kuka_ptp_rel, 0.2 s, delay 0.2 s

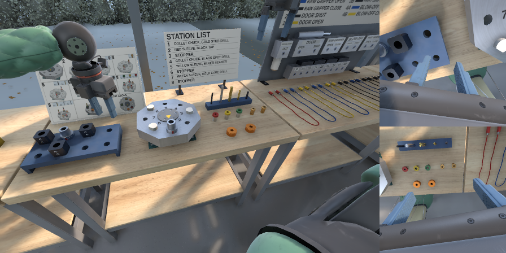R joints -3 116 18 105 -62 96 -159, 602 -583 340, 0 0 -100, 0 -100 0, 110. L joints 101 36 -88 118 101 -93 42, 635 40 156, 0 0 -100, -64 -77 0, 46. Torso joints 491. Base. Camera 137 -39 459, 69 -31 -65, -41 -91 0

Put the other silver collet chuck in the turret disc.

L: PTP_REL {A1 -1.22, A2 3.42, A3 0.21, A4 -1.10, A5 -1.41, A6 -0.86, A7 -10.73}
